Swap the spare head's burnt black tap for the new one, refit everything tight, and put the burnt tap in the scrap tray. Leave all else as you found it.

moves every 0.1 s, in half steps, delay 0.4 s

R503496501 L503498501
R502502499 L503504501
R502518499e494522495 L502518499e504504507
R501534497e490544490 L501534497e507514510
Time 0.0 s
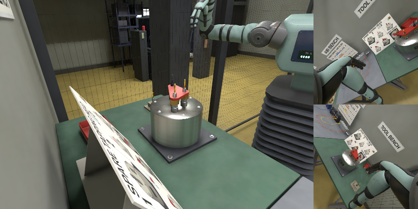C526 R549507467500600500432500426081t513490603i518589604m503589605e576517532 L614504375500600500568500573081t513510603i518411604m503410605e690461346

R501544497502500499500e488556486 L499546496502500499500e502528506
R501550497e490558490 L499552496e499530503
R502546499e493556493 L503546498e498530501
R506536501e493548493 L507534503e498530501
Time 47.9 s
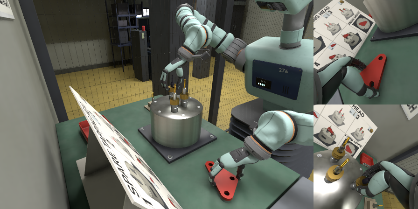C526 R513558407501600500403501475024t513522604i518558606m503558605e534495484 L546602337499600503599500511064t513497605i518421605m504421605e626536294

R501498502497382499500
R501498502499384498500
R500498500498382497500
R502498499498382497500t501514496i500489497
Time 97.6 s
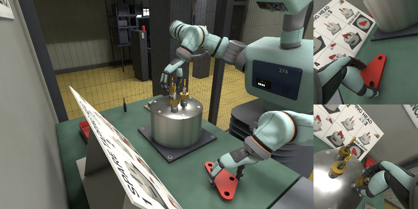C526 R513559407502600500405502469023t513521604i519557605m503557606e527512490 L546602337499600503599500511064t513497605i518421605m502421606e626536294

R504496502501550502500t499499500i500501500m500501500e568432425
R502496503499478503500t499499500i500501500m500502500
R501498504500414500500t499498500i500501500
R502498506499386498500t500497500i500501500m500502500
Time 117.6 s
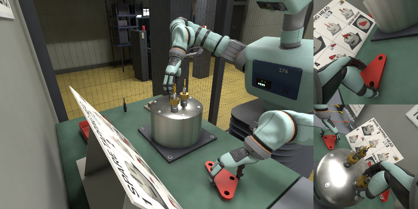C526 R514560408499600502452502412035t513516604i518564605m503563605e532509500 L546602337499600503599500511064t513497605i518421605m504421606e626536294

R504496499499406498500t500505500i499495500m500495500
R506498498498436497500m500495500
R504498499501464497500i500495500m500495500
Rt500504500i500495500m500494500
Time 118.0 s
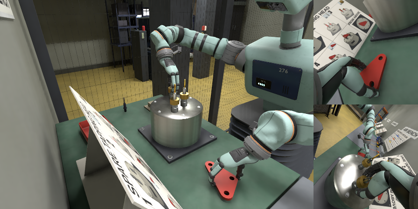C526 R513560408499600501536501407036t513515604i518564605m504563605e528518499 L546602337499600503599500511064t513497605i518421605m504421606e626536294

Rt500499500i500499500m500499500
Rt500506499i500496499m500498499
Rt501512497i500493498m500497498
Rt501518495i500490497m500495498
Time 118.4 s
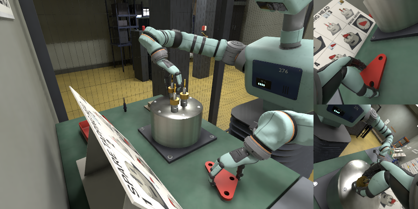C526 R513560407499600500572500430027t513519604i518559605m504558606e523522489 L546602337499600503599500511064t513497605i518421605m504421606e626536294

Rt502518495i499489497m500494498
R503496501500518500500t501518495i499489497
R503496501500548500500t502519495i499487497m500493498 Li500522499m499511499
R503496501500566500500
R503496501500570500500t502520494
R501496502500572500500t502522492i499486495m501492497
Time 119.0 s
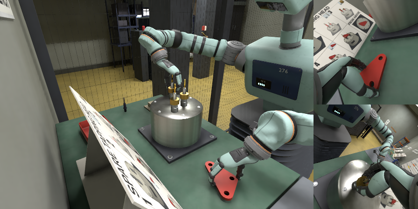C526 R513560407500600500570500429024t513521604i518557605m503557605e523522488 L546602337499600503599500511064t513497605i518421605m504421606e626536294

R501496502498572501500t503525491i499484494m501491497
R501496502498572501500t504526491i499483494
R501496502500572500500
R501496502500572500500
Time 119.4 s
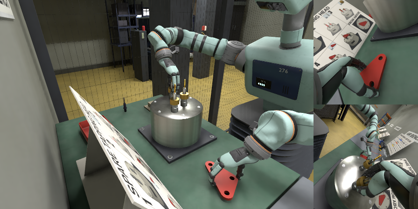C526 R513560407500600501528501404023t512521604i518557605m503557605e526520497 L546602337499600503599500511064t513497605i518421605m503421606e626536294

R501496502500572500500
R501496502500572500500
R501496502500572500500t509525490m500490496e502464467
R501496502500574500500
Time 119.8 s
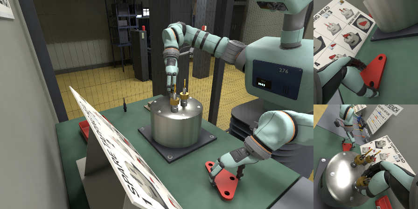C526 R513560407500600501473501404022t510522604i519556605m503557605e531514502 L546602337499600503599500511064t513497605i518421605m503421606e626536294

R502496503500574500500t512525491
R502496503501572502500
R503496501503572501500
R504496499502556499500t515525491i496482494m501493497
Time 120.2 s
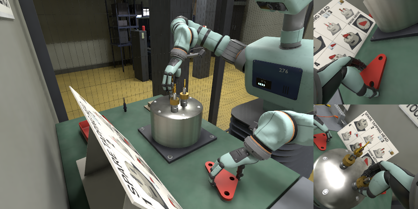C526 R513560407501600500427501432021t507523604i520556605m504557605e532507499 L546602337499600503599500511064t513497605i518421605m503421606e626536294

R504494499500526500500
Rt517524491
hold
R507496496t516524491i499483494m500495498
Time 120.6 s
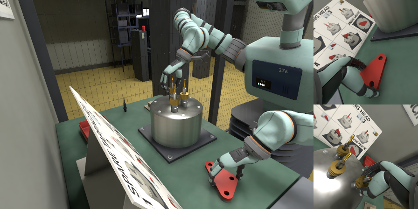C526 R513560408500600501402500478019t505524603i520556605m503554604e532499487 L546602337499600503599500511064t513497605i518421605m503421606e626536294

Rt509511497i500492497m500497499 L503486498
Rt499500500i501500500m500501500 L504472499
Rt500499500i500501500 L503454501
Rt501498500i499501500m500501500 L503440501
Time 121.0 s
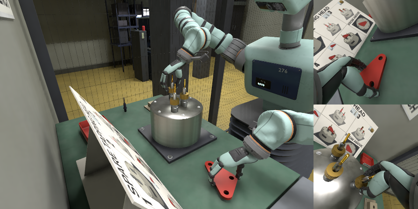C526 R513560408500600500401500484019t506524603i517557605m504554604e533497485 L546602337499600503599500511064t513497605i518421605m503421606e626536294

R506486498t502498500i499502500m500502500 L503422501
R504470499t502497500i500503500m500503500 L503404501
R503448501t505491501i500508500m500509500 L503392501
R504428502t506491501i500506500m500509500 L501390502
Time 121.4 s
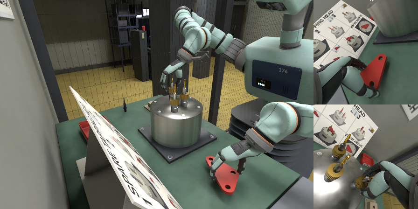C526 R513560408500600500401500484023t503522603i518559605m504556604e533497484 L546594337499600503599500511064t513497605i518421605m503421606e627533294

R501420504t506494501i500503500m500506500 L501388502e506450513
R493418507t504498500m500501500 L501388502
R471440522500498500500t502500500 L496392512
R443480544500496500500t501502500m500500501 L489398527
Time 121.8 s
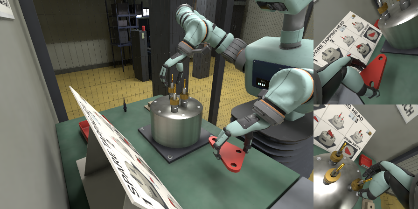C526 R513552407500600500401500484035t507516604i517564605m504562605e535495485 L546574337499600503599501511064t513497605i518421605m503421606e630524295

R423502557500494500500t501504500i500498500 L475410546500504500500
R419510562500494500500t501512499i500493499m500497500 L466428567501506502500
R421510561498494501500t501504500i500497500m500498500 L461450585501506502500t501467495m501511499
R423508562499496503500t500498500i500501500 L459472593501506502500
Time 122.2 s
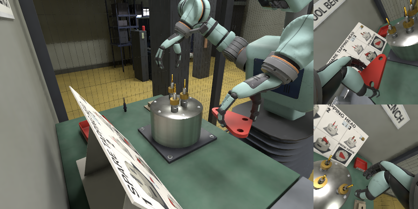C526 R509537411500600501401501483040t512513604i517566605m504565605e538491489 L546550338499600503599500511064t513497605i518421605m503421606e632513298

R424508559501496502500 L456488595504506502500
R423510557500494500500t500498500i501500500m500499500 L455494594504508502500
R423512557498494501500t500502500i500498500 L455498594504508502500e431492559
R424514556499494503500t501512498i500492499m500496499e495526511 L453498595502508503500
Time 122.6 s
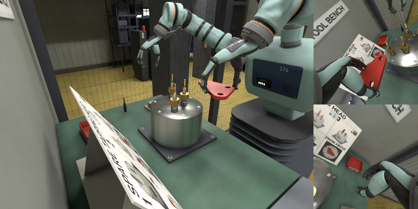C526 R490540424501600500402501479030t513520604i517561605m504564605e536499499 L537537354499600504600500507064t513497605i518421605m503421605e620505305

R431524554t500502500i500498500m500499500 L455498591502508503500
R438534547501496502500t501510498i500493499m500495499 L459498589504506502500
R453552537501496502500t500495501i500502500m500499500 L472510565504504502500
R466568525499498503500 L487524531
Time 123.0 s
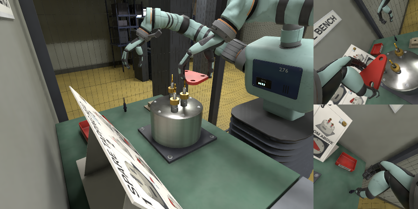C526 R472544437502600500403502475033t513518604i518562605m504563605e536506505 L526536375500600506600500501064t512497605i518421605m503421605e604502317

R482576512i500504501 L497522507
R495578503 L503508501501502502500
R501576502
R503576501e490518492 L503496498501500502500
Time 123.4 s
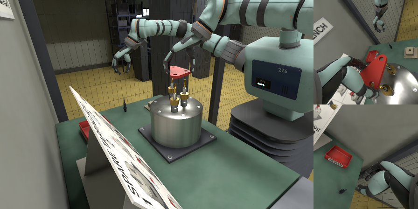C526 R459554447501600501404501472024t513523604i518558605m504560605e534512506 L518538392500600507600500497064t512497605i518421605m503421605e592502331

R504564499e490518492 Lt503467495
R504544499e490518492
R504526499
hold
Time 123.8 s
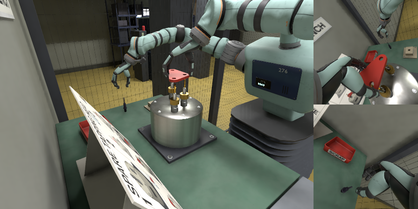C526 R456572448501600500404501472030t513518604i518561606m504560605e532518507 L518541393499600508600501496064t512497605i518421605m503421605e590504331

hold
hold
hold
hold
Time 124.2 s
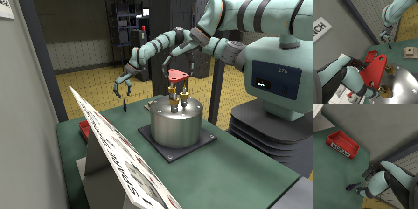C526 R457582448501600500404501472030t513518604i518561606m504560605e531521507 L517541392499600508600502497064t512497605i518421605m503421605e590504331

L503498498
L505498497
Lt504467495i498522499
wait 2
L503506501502498499500
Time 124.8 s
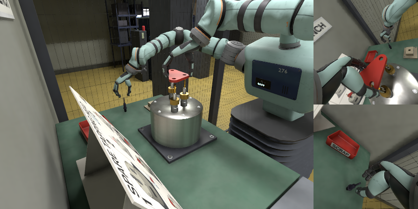C526 R457582448501600500404501472030t513518604i518561606m504560605e531521507 L518541392499600508600502497064t512497605i518421605m503421605e590504331

L503516501503494498500
L502524499
L503528498
L503528498t500467495
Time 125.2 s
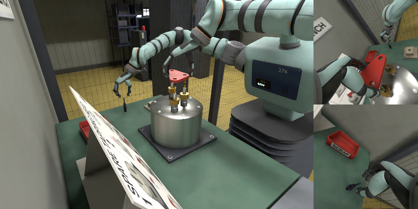C526 R457582448501600500404501472030t513518604i518561606m504560605e531521507 L518541392499600508600502497064t514497605i517421605m503421605e591504331

L503526498
L503520501
L503516501
L504516499
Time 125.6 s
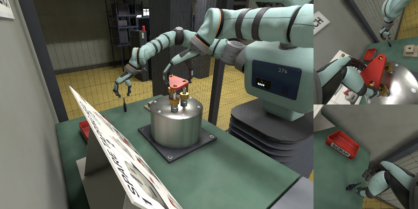C526 R457582448501600500404501472030t513518604i518561606m504560605e531521507 L518548392500600509600501499063t515497605i517421605m503421605e590506330

L502518499
L502514499
L503512498
hold
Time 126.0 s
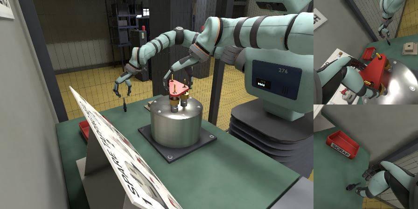C526 R457581448500600500404500472030t513518604i518561606m504560605e531521507 L518553392500600509600500499064t512498605i517422605m503421605e589509329

hold
L502502499
hold
hold
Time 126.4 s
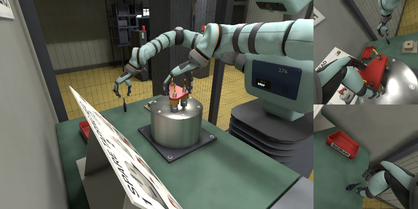C526 R457581448500600500404501472030t513518604i518561606m504560605e531521507 L518556392499600509600501499064t512498605i517422605m503421605e588511329

R502508499 Lt501483500i500511501m500505500
R500522500 Lt500501500i500501500m500501500
R500528500 Li500499500m500499500
R502532499 Lt500501500i500498500m500498500
R503534501 Lt500501500i500498500m500497500
R504532499 Lt500501500i500497500m500497500
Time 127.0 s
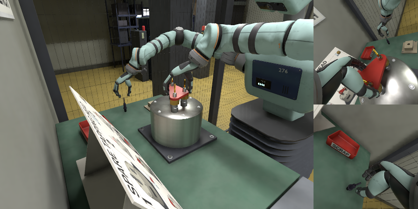C526 R457583448501600500404501472030t513518604i518561606m504560605e530521506 L518556392499600509600501499064t512498605i517421605m503421605e588511329

R504526499 Lt500508499i500493499m500492500
R503520501t500503500i500496500m500498500 L504494499t500510499i500492499m500492500
R503510501t500505500i500494500m500496500 L504480499497500499500
Ri500494500m500496500 L503460501496500501500
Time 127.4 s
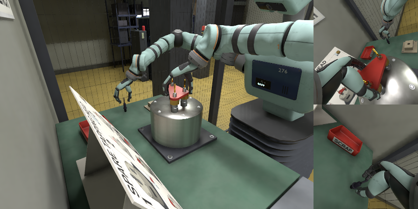C526 R456589448501600500404501472030t513518604i518561606m504560605e529524506 L518557392500600509600500499069t512501604i517419605m503419605e588511329

R503496498t500504500i500494499m500496500 L503438501493500500500t501501500
Rt500504500i500494499m500496500 L504424499492500498500
Ri500495500m500496500 L510416493491498501500
Rt499503500i500496500m500496500 L516418482491494501500
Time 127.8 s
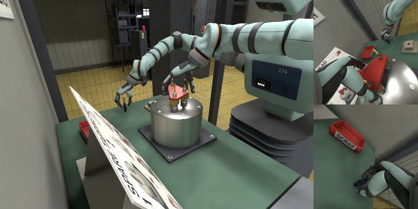C526 R456596448501600500404501472025t513520604i518558606m504559605e528526505 L518555392500600509600500499081t512510603i517410604m503411605e588510329

Rt499504500i500496500m500496500 L532436459494488499500
Rt500504500i500495500m500496500 L549454437497482499500
Rt500501500i500499500m500496500 L559466424498478501500
Rt500499500i500501500m500495500 L561474420499478498500
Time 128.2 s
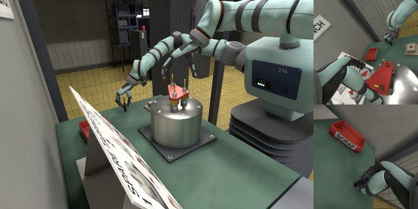C526 R456596448501600500404501472015t513525604i518551605m504554605e528526505 L518540392500600503600500500081t513511603i517410604m503410605e591502333

Rm500495500 L561476420499478498500
Rm500495500 L561476420499476498500
Rt501506499i500496499m500500499 L561478420499476498500
Rt501509498i500495498 L560478421499478498500
